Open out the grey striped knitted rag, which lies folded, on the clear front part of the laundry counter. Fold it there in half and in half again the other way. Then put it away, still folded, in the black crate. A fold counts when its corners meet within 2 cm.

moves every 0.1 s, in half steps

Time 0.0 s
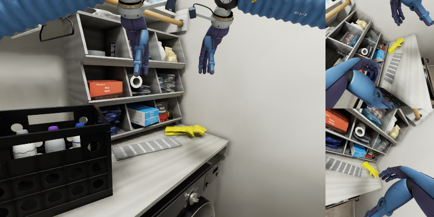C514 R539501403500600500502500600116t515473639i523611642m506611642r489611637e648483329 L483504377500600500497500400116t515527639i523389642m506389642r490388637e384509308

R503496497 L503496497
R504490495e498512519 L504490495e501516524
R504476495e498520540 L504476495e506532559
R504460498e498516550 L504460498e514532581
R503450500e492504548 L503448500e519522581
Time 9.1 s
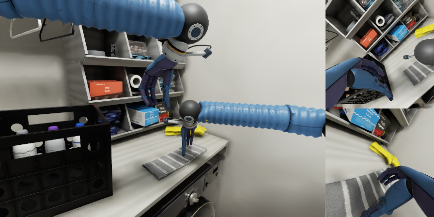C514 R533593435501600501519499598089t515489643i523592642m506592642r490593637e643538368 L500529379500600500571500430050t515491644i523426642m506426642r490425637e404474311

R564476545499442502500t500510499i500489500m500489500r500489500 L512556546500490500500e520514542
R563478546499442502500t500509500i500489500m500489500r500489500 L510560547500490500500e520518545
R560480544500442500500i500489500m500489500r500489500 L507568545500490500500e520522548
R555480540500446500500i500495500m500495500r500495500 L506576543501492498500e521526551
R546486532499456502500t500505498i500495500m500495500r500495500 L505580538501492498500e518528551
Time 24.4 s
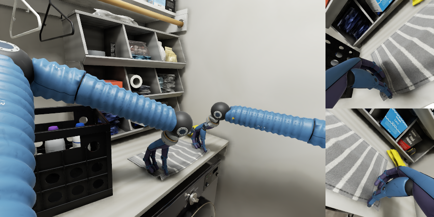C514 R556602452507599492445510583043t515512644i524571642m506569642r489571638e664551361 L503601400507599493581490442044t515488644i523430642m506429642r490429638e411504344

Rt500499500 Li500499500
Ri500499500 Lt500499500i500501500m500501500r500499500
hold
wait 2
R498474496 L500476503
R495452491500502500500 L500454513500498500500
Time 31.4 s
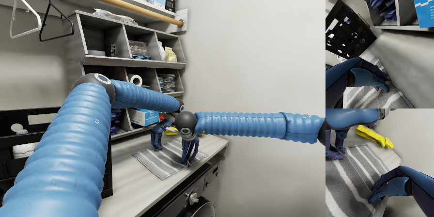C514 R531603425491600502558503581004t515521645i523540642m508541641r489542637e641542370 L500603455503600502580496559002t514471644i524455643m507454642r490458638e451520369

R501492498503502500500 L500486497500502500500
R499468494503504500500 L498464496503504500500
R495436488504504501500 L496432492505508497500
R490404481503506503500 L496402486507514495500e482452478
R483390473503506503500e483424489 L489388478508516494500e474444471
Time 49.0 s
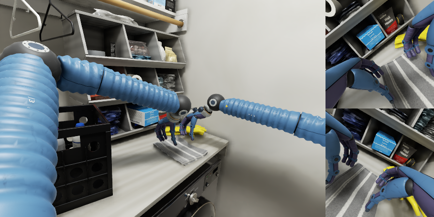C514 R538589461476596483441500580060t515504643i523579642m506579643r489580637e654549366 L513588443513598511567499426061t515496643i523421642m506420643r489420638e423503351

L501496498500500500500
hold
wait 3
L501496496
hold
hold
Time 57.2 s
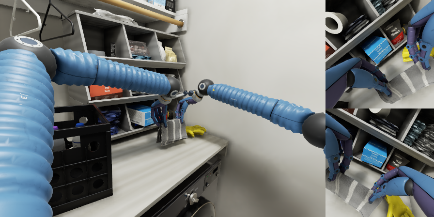C514 R528572477476596483442499582007t515522645i524542642m505545640r489543638e632542372 L503572458514598511565499424008t514483645i523461641m508460641r489458638e421500349

hold
L500498497
hold
hold
hold
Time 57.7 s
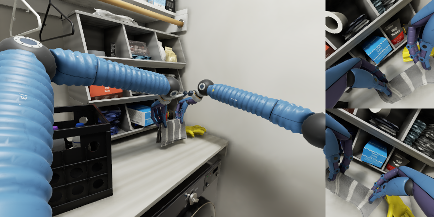C514 R528573477476596483442499582007t515522645i524542642m505545640r489543638e631542372 L503572458514598511565499424008t514483645i523461641m508460641r489458638e421501349

hold
hold
hold
hold
hold
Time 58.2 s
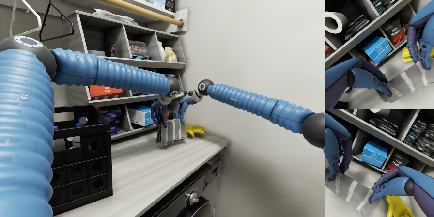C514 R528573477476596483442499582007t515522645i524542642m505545640r489543638e632542372 L503572458514598511565499424008t514483645i523461641m508460641r489458638e421501349

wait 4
L503496497
hold
R505498494502500501500 L505498494
R516510480506500505500 L515510479506500505500
R530526463511500509500 L529526462512500510500
R545540449515500513500 L543538447517500514500e524492509
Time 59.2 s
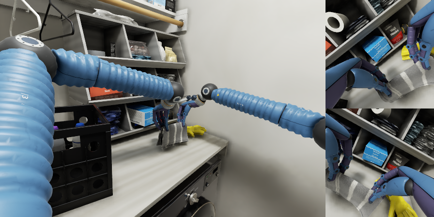C514 R531577473472595489442493581007t515522645i524542643m505545641r489543638e641544370 L506576453509598516565506424008t514483645i523461641m508460641r489458638e422500349

R551546441520500516500 L548546441519502515500e533492514
R551550438520500516500 L549548440520502516500e539494516
R545550442520500516500t502540495m500490495e597546458 L543550442520500516500e545500521
R540548445519500515500 L540548445520500514500e549502525
R539544446517498514500t502540495 L538546448518500512500e552504528
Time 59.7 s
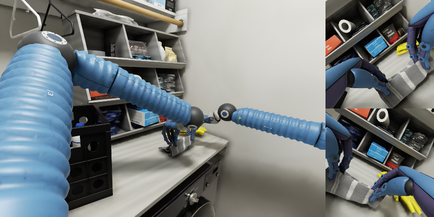C514 R543590459459591506445470578007t516523645i524543643m506546641r489543638e669554359 L518589440496594534562529427007t514482645i523460641m508460642r489457638e431497352

R533538450514498511500 L534540453514500511500e550510528
R531536456511500509500 L530534457510500510500e531530531
R527528460509500508500t502540495 L527528460508500506500e519544531
R526528462508500506500 L525528461506500505500e523538529
R522524464506498505500m499489495 L521526465506500505500
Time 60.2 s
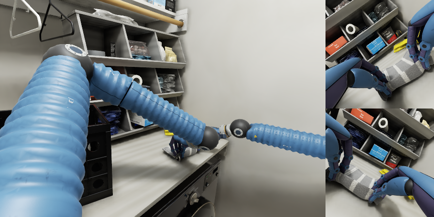C514 R551599449452587515448459575007t516523645i524543643m506546641r489544638e684562349 L525599430489590542560539430007t514482645i523461641m508460642r489457638e439503359

R518518471505498504500 L518518471505500504500
R510512482r501493496 L510510482
R502508491 L502504491
Rr501494497 L497500497500500500500
hold
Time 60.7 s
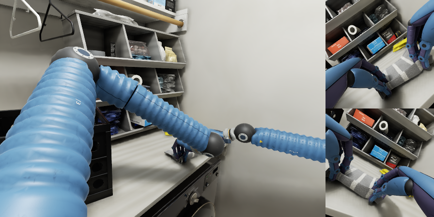C514 R553600446451586516448457574007t515523645i524543643m505546641r490542637e688565346 L528600427488589544560542431007t514482645i523460641m508459642r489457638e443504361

hold
Rt502536497i494483490m501492496r500499499 L498500499t503466497i495513492m497507495r500498500
Rt501518500i498500496m501505499r500510501 Lt502482500i499496498m498494499r500490500
Rt500497500i501518500m501514500r500521501 Lt501499500i502479501m500483500r500475501
Rt499488499i500520500m500520501r500524501 Lt502507499i501476501m499479500r501481499
Rt499484498i499523499m500520501r500518499 Lt502511499i500475500m499482499r501490498
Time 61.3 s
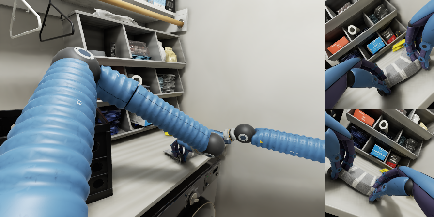C514 R553601446451586515448457574023t515521645i524559643m506560641r490562638e688565346 L528601427488589543559542431023t515480645i524442642m507443642r489436639e443504361

Ri499513499m500516500 Lt501509499i498487500m498483500r500493499
Ri500505499m500505500r500503500 Lt500503499i499495500m500492500
Rt500495499m500499500 Lt499500500i500501501m500498501
Rt500499500i501500500m500501500
Rt500506501i500498500m500501500r500497500 Li500501500
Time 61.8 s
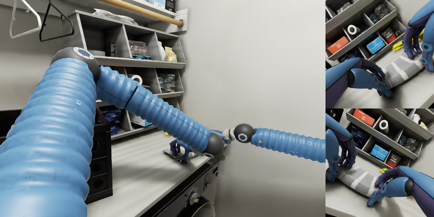C514 R553601446451586515448457574043t515513644i523571642m506572642r490571638e688565346 L528601427488589543559542431043t515488644i523429643m506429642r489429638e443504361

Rt500511501i500496499m500499500
hold
Ri500497500r500498500
Rt500501500m500498500r500497500
Rt500499500m500498500r500496500
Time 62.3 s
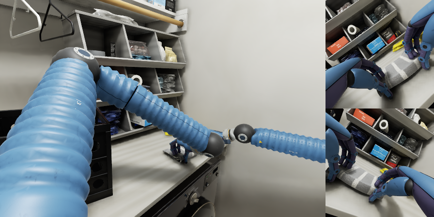C514 R553601446451586515448457574030t515524645i523566642m506571642r490567637e688565346 L528601427488589543559542431043t515488644i523430642m506430642r489429638e443504361

R497494497i500499500m500498500 L495496496
R494494498t500498499r500498500 L494498498
hold
Rr500499500
Rm500499500r500499500
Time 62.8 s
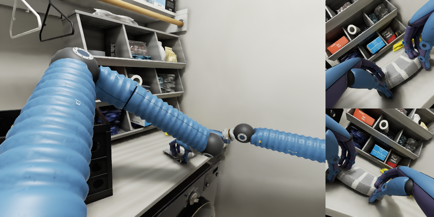C514 R552601447451586515448457574030t515522644i523566642m506568642r490563637e687565346 L527601427488589543559541431043t515488644i523430642m506430642r489429638e442504361

Rr500498500
R498494496 L498494496t500502500i500498500m500498500r500498500
R505480491 L503480490t500505499i500495500m500495500r500495500
R514464486 L508462484500502500500t500507499i500492500m500493500r500492500e506482492
R526452493497504495500 L512452489494510501500i500494500e491476485
R535450505490506487500t500495500i500500501m500498501r500505500 L513450500487522500500m500497500e472480480
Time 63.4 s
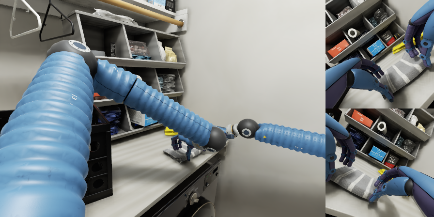C514 R557594446454587515448460576030t515522644i523566642m506568642r490561637e690562344 L530594425490590542556540427057t515494644i523422642m506423642r489422638e442500358

R541452526482508478500t500492500i500503501m500501501r500508500 L509454518480536499500e451488475
R547458541477512471500t500492500i500504500m500502500r500508500 L506460531473548498500e439498473
R550462546475514467500t500495500r500505500 L504464539470554499500e437508476
R553462546477514468500i500502500 L507466542470556499500e449514484
R550462543481512469500m500501500 L513468544470558502500e468518495
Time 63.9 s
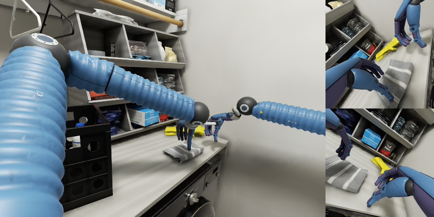C514 R571585456478598499451490586042t515513644i523570642m506569642r490571637e683546349 L533585433503598519517518403058t515495643i523422642m506422642r489421638e428499351

R549466538486512473500 L520474545472558503500e486524507
R543468533491512477500 L529480547475558505500e506532521
R540470530495512481500 L533488548475560508500e523538532
R536472529500512484500 L538492549478560511500
R532474524503510487500 L538496549481558510500
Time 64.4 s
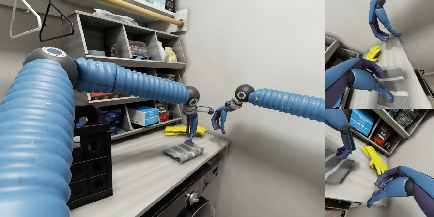C514 R583578465495600494460503591042t515513644i523570642m506570642r490571637e676536352 L541582445498600495464494407058t515495643i523422642m506422642r489421638e430505356

R526476519503508490500 L534498544484550510500
R521482515505508491500 L529498534486542507500
R517484511504506493500 L521496522491532505500
R509486505 L513496513495522503500e533526522
R502490501501502498500 L506496505497512503500
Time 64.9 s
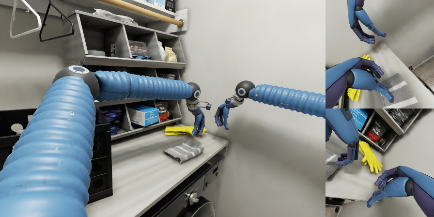C514 R588575469501600496464504593042t515513644i523570642m506570642r490571637e674533352 L547582452489598486439483423058t515495643i523422642m506422642r489421638e440515365

L500496500
hold
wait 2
R498496496
hold
L497496497
